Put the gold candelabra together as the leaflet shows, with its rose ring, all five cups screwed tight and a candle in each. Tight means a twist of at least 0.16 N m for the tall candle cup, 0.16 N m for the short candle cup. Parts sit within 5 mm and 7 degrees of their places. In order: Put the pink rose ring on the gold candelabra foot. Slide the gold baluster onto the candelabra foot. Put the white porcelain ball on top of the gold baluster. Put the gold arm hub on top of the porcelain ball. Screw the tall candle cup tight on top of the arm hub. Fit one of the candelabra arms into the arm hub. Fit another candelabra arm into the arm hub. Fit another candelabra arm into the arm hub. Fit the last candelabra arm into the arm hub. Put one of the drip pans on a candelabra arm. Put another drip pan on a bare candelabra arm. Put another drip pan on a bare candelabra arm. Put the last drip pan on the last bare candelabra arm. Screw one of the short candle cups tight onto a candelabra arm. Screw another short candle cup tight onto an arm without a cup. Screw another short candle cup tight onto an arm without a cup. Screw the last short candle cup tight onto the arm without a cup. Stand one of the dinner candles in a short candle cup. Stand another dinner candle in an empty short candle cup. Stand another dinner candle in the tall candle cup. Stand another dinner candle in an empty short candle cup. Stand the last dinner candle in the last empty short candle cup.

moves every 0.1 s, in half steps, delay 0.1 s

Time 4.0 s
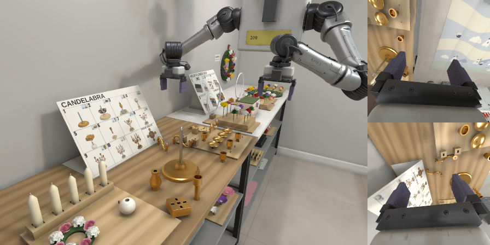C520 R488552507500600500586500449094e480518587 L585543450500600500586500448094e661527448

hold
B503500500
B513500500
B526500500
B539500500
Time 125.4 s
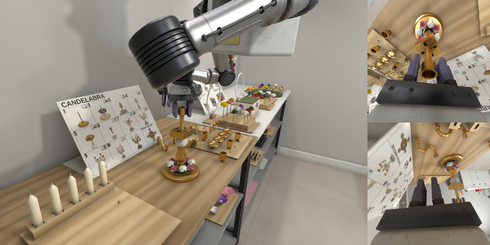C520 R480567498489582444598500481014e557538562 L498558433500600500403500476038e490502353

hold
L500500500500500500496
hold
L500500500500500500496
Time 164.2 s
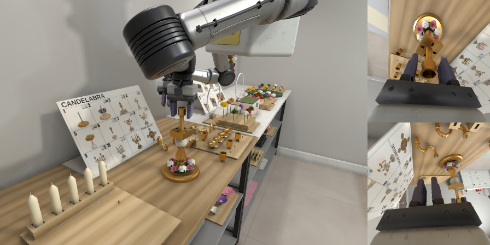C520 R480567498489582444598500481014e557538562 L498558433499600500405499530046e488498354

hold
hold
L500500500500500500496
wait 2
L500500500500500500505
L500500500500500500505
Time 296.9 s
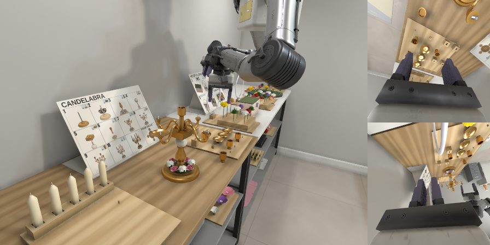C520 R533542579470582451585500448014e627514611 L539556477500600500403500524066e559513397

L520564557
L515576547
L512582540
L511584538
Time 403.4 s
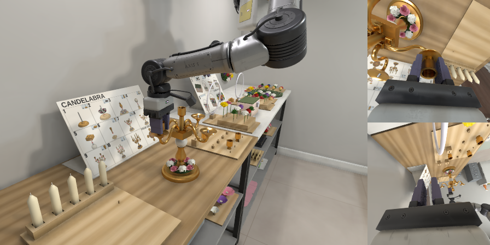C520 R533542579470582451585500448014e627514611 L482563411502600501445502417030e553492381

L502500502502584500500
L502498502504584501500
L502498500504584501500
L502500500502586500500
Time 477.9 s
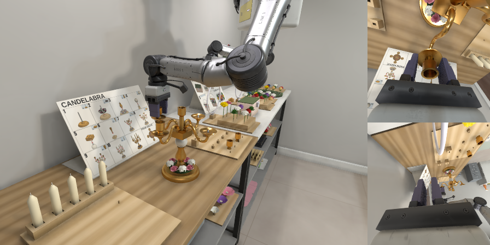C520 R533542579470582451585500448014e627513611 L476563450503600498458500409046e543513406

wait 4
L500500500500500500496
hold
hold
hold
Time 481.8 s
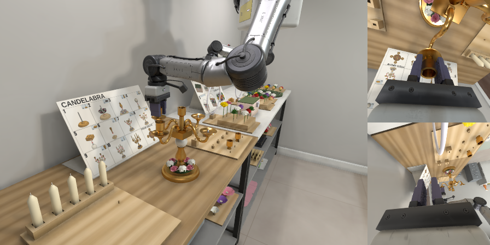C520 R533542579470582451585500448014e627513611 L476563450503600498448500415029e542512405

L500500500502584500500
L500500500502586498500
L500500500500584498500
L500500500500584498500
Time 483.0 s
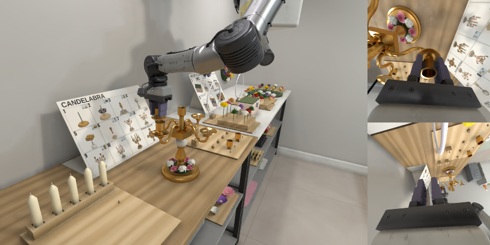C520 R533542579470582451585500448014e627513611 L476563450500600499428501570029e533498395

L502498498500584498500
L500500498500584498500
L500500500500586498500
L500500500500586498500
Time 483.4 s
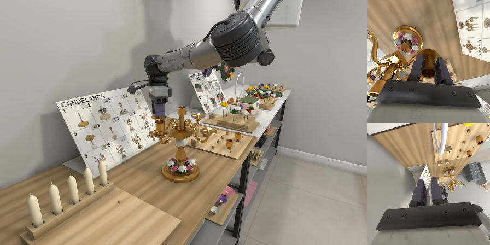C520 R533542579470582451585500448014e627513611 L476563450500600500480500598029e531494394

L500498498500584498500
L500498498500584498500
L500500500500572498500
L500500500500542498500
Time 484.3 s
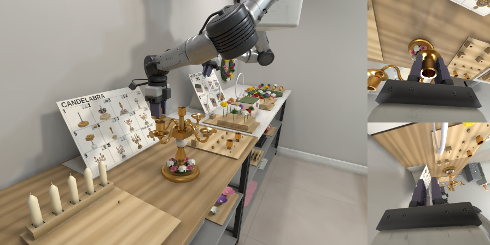C520 R533542579470582451585500448014e627513611 L476563450501600500542499591029e528490393

hold
hold
hold
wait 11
L500500500500490500500
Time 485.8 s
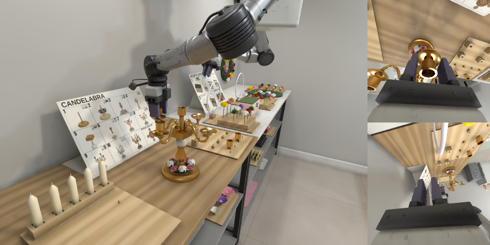C520 R533542579470582451585500448014e627513611 L476563450501600500542499591046e528490393

L500500500500466500500
L500500500498446500500
L500500500498436502500
L500500500498434502500
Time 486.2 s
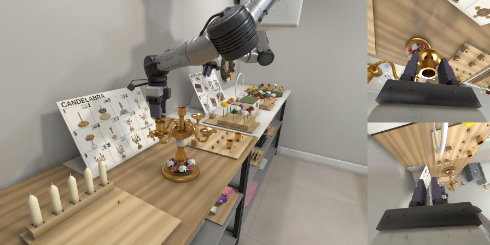C520 R533542579470582451585500448014e627513611 L476563450502600500517500599046e529492393

L500500500500434502500
L500500500500434500500
L500500500500434500500
L500500500498434500500
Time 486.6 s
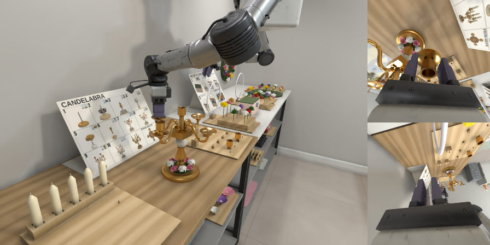C520 R533542579470582451585500448014e627513611 L476563450501600500470501595046e531495394

L500500500498436502500
L500500502498436502500
L502500500498434502500
L500500500498434500500
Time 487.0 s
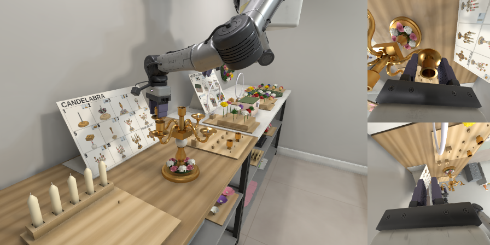C520 R533542579470582451585500448014e627513611 L476563450501600499431501572046e533498395

L498500500500434500500
L500500500500436500500
L500500500498436502500
L500500502498434502500
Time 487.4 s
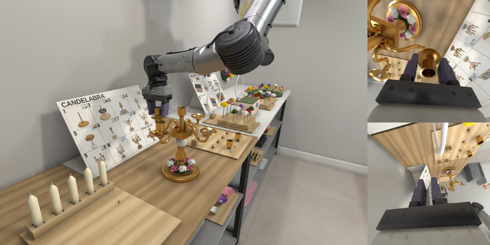C520 R533542579470582451585500448014e627513611 L476563450501600499406502534046e535501397

L500502502498434502500
L500500500500434500500
L500500498500436500500
L500500498498436502500
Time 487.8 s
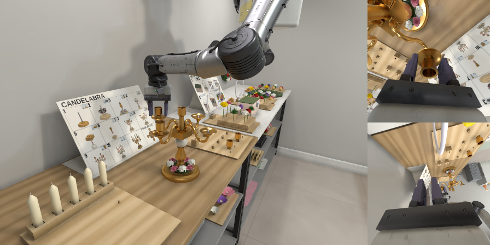C520 R533542579470582451585500448014e627513611 L476563450501600498401501487046e537504399

L500502500498436502500
L500500500498434500500
L500500500500434500500
L500500500498434502500
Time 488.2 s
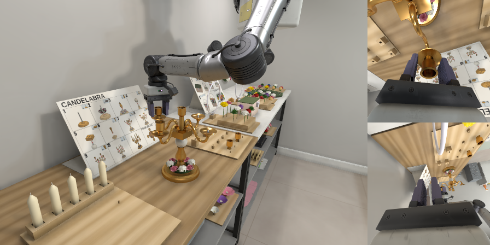C520 R533542579470582451585500448014e627513611 L476563450502600498417500444046e540508401

L500500500498436502500
L500500502498436500500
L500500500500444500500
L500500500500468500500
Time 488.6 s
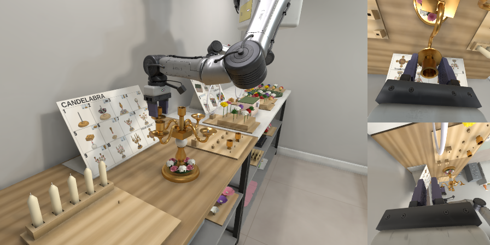C520 R533542579470582451585500448014e627513611 L476563450503600497450499413046e542512405

hold
L500500500
L500500500500500500500
hold
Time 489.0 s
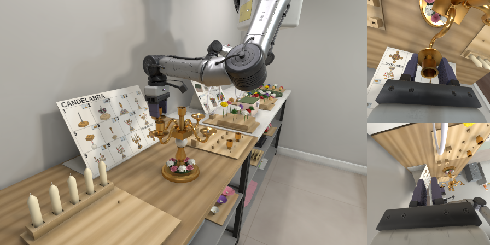C520 R533542579470582451585500448014e627513611 L476563450503600498458499409046e542512405

L502500500
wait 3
L500500500500500500496
hold
hold
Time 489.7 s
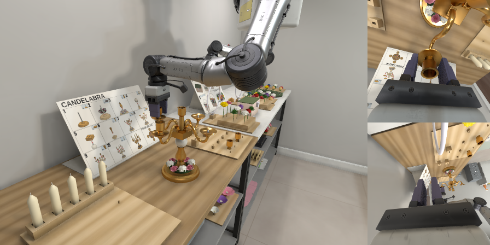C520 R533542579470582451585500448014e627513611 L476563450503600498458499409045e543512405

L500500500500500500496
L500500500500500500496
L500500500500500500496
L500500500500500500496
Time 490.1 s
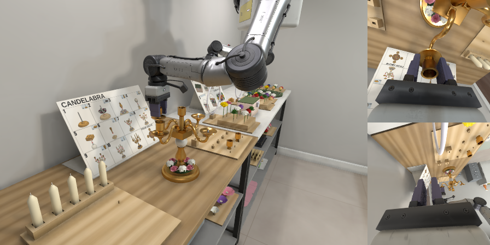C520 R533542579470582451585500448014e627513611 L476563450503600498458499409037e543512405

L498500500500500500496
L500500500500500500496
L500500500500500500496
L500500500500500500496
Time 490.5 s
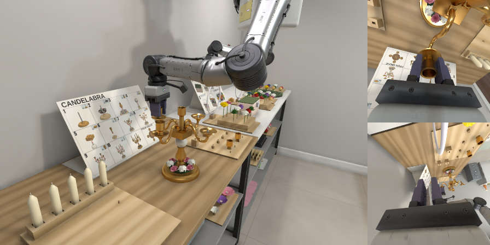C520 R533542579470582451585500448014e627513611 L476563450503600498458499409029e543512405

hold
L500500500500500500496
hold
hold
hold
L500500500500500500505
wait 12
L500500500500512500500
L500500500500544500500
L500500500500572500500
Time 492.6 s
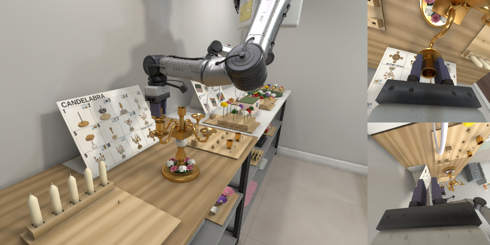C520 R533542579470582451585500448014e627513611 L476563450503600498453499412029e542511404

L500500500502584500500
L500500498502584498500
L500500500502584498500
L500500498502584498500
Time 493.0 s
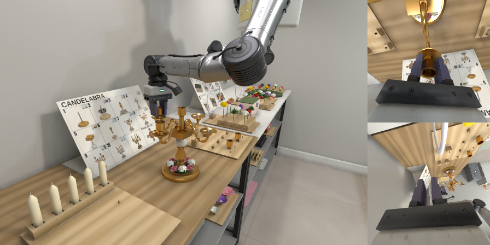C520 R533542579470582451585500448014e627513611 L476563450501600498412500452029e539506400

L500500500502584498500
L500500500500584498500
L500500500500584498500
L500500500502584498500
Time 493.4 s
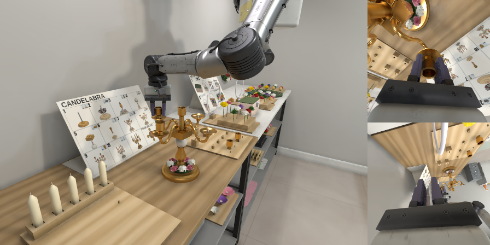C520 R533542579470582451585500448014e627513611 L476563450501600498400501510029e535502397

L500500500502584498500
L500500500502584498500
L502500500500584498500
L502498500500584498500
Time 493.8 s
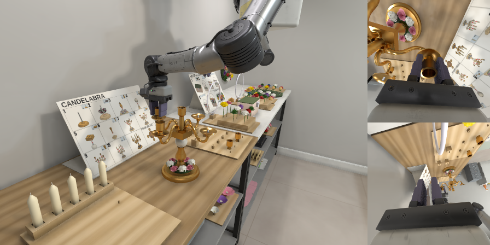C520 R533542579470582451585500448014e627513611 L476563450500600499423501564029e533497395

L500498498500586498500
L500500498500586498500
L500500500500584498500
L502500500500584498500
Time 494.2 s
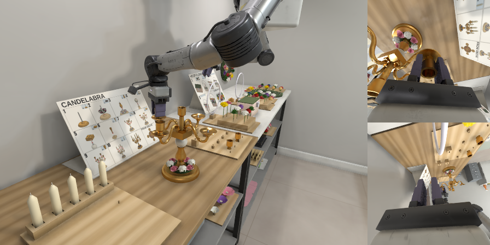C520 R533542579470582451585500448014e627513611 L476563450500600500473500596029e530494394

L500498500500584498500
L500498498500584498500
L500500500500572498500
L500500500500542498500
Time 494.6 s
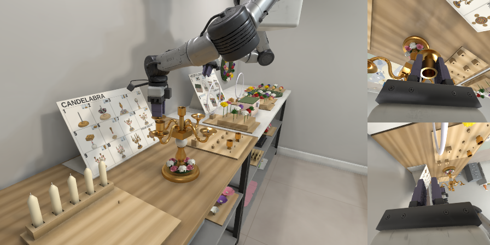C520 R533542579470582451585500448014e627513611 L476563450501600500531500595029e528490393

hold
hold
L500500500500500500517
hold
hold
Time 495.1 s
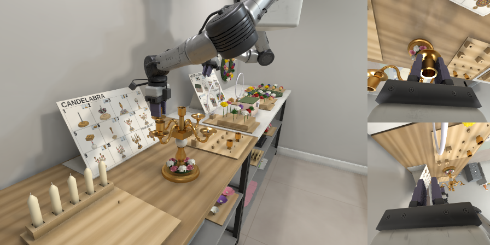C520 R533542579470582451585500448014e627513611 L476563450501600500542499591029e528490393

hold
hold
hold
hold
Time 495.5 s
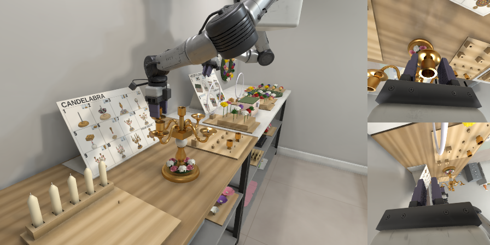C520 R533542579470582451585500448014e627513611 L476563450501600500542499591046e528490393

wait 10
L500500500500490500500
L500500500500466500500
L500500500498446500500
L502500500498436500500
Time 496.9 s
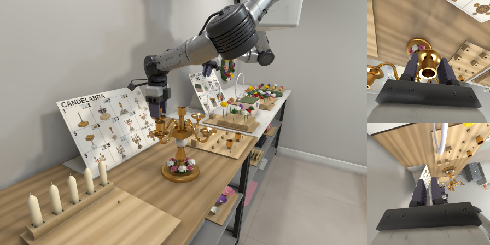C520 R533542579470582451585500448014e627513611 L476563450501600500522500597046e528491393

L500500500498434502500
L500500500500434502500
L500500500500434502500
L500500500498434500500
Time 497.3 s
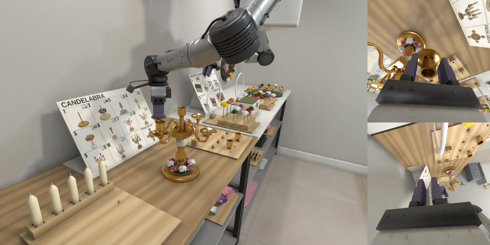C520 R533542579470582451585500448014e627513611 L476563450500600500476500597046e530494394

L500502500498436500500
L500500500498436502500
L502500498498434502500
L500500500500434502500
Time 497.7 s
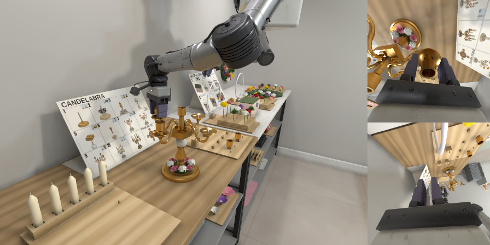C520 R533542579470582451585500448014e627513611 L476563450500600499435501576046e532497395

L498500500500434500500
L500500500498436500500
L500500500498436500500
L502500500498434502500
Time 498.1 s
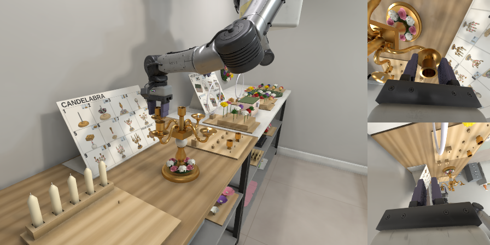C520 R533542579470582451585500448014e627513611 L476563450501600498408501539046e534500396

L500500500500434502500
L500500500500436502500
L498500500498436500500
L500502500498434500500
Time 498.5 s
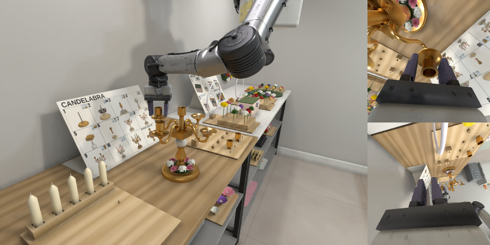C520 R533542579470582451585500448014e627513611 L476563450501600498400501494046e537503398

L500500502498434502500
L502500500500434502500
L500500500500434502500
L500500500498434500500
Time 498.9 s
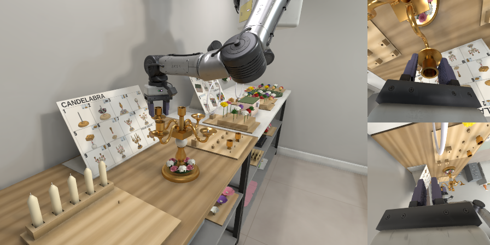C520 R533542579470582451585500448014e627513611 L476563450501600498414500449046e539507400

L500500502498436500500
L500500500498436500500
L500502498500436502500
L500500500500444502500
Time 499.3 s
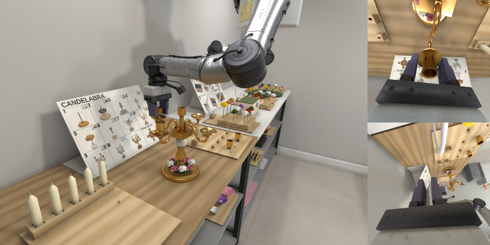C520 R533542579470582451585500448014e627513611 L476563450502600497446499416046e541511404

L500500500500468500500
hold
hold
hold
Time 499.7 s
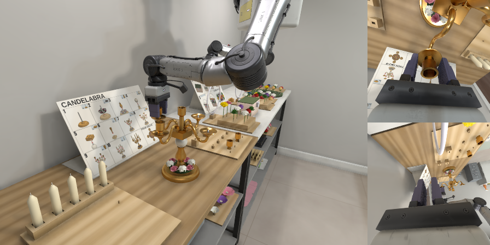C520 R533542579470582451585500448014e627513611 L476563450502600498458499409046e542512405

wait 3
L500500500500500500496
hold
hold
L500500500500500500496
L500500500500500500496
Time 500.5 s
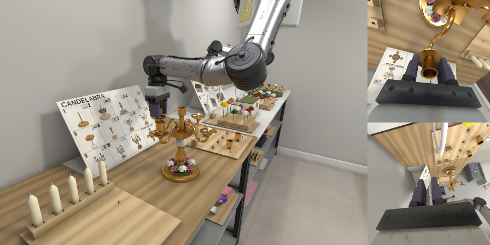C520 R533542579470582451585500448014e627513611 L476563450502600498458499409041e542512405

L500500500500500500496
L500500500500500500496
L500500500500500500496
L500500500500500500496
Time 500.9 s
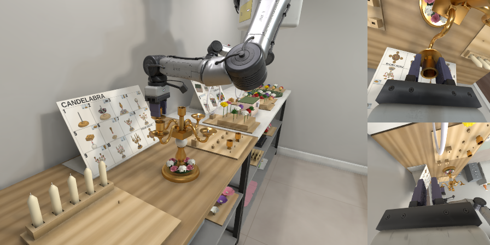C520 R533542579470582451585500448014e627513611 L476563450502600498458499409033e542512405

L500500500500500500496
L500500500500500500496
hold
L500500500498500500496
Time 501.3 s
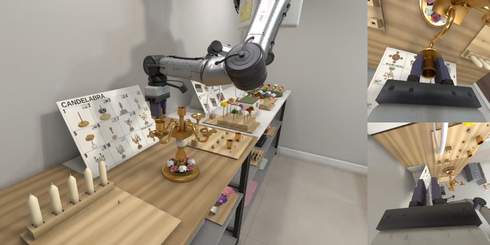C520 R533542579470582451585500448014e627513611 L476563450503600498458499409029e542512405

hold
hold
L500500500500500500500
hold
L500500500500500500505
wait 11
L500500500500512500500
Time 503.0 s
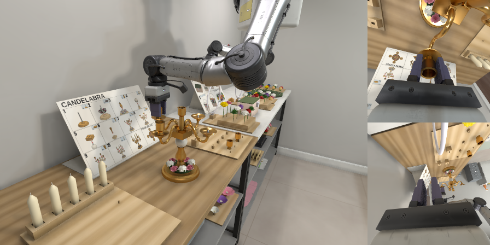C520 R533542579470582451585500448014e627513611 L476563450502600497458499409029e542512405

L500500500500542500500
L500500500502570500500
L500500500502584498500
L500500500502584498500
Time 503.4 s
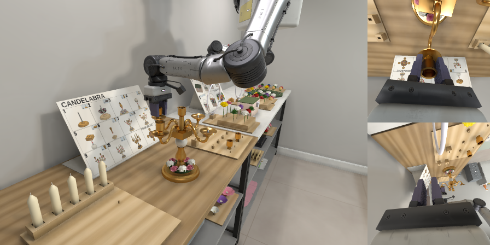C520 R533542579470582451585500448014e627513611 L476563450502600497425499434029e540508402

L500500500502584498500
L500500500502584498500
L500500500502584498500
L500500500502584498500
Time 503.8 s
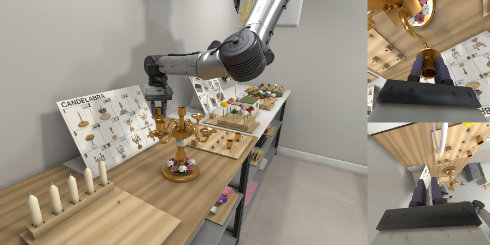C520 R533542579470582451585500448014e627513611 L476563450501600498401501487029e537503398

L500500500502584498500
L500500500502586498500
L500500500502586498500
L502500500500584498500
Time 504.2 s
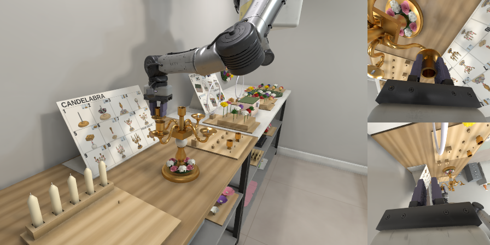C520 R533542579470582451585500448014e627513611 L476563450500600499411501546029e534499396

L502500500500584498500
L502500498500584498500
L500498498500584498500
L500500498500584498500
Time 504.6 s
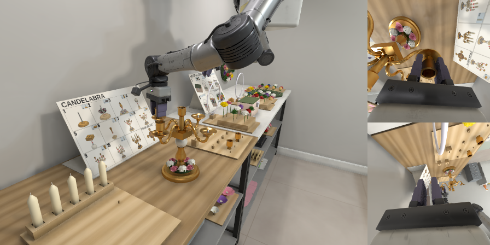C520 R533542579470582451585500448014e627513611 L476563450500600500452500588029e531495394

L502500498500584498500
L502500498500584498500
L500498500500586498500
L500500500500586498500
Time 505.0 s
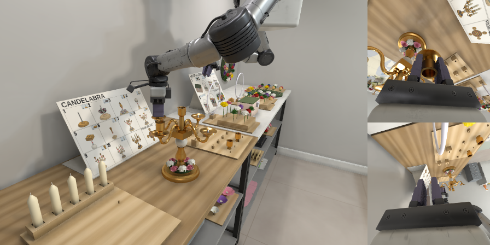C520 R533542579470582451585500448014e627513611 L476563450500600500510500600029e529492393

L500500500500572498500
L500500500500540498500
L500500500500514498500
hold
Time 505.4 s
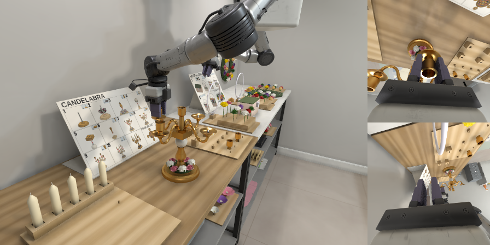C520 R533542579470582451585500448014e627513611 L476563450501600500542499591029e527490393

hold
L500498500500500500517
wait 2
L500500500
hold
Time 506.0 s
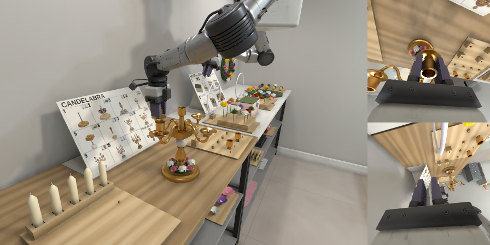C520 R533542579470582451585500448014e627513611 L476563450501600501542499591036e527490393

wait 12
L500500500500500500496
hold
hold
L500500500500500500505
